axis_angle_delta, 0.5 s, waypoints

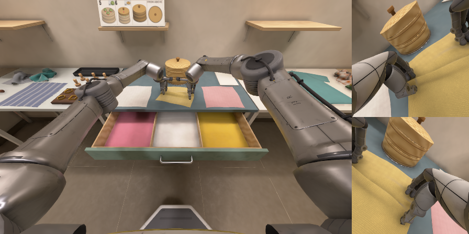R 855 -100 816, 3 -1 -100, 99 -16 3, 53, tips 9 -8 133, 25 61 135, 7 61 135, -11 62 131. L 876 83 816, 4 -1 -100, -99 11 -4, 21, tips 14 -24 133, 25 -61 135, 6 -62 135, -11 -62 131. Base. Head 0 46. Camera 137 0 1307, 69 0 -72, 0 -100 0

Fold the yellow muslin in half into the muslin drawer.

right position: 0.0 0.0 -0.2; gripper: 1.7; thumb: 0.6 3.7 0.1; index: 0.0 0.0 0.0; middle: 0.0 0.0 0.0; ring: 0.0 0.0 0.0
left position: -0.1 0.1 -0.3; rotation: 0.78 0.62 -0.03 0.2; gripper: 4.5; thumb: -0.3 2.3 0.0; index: 0.0 0.0 0.0; middle: 0.0 0.0 0.0; ring: 0.0 0.0 0.0
base: 0.0 0.0 0.0
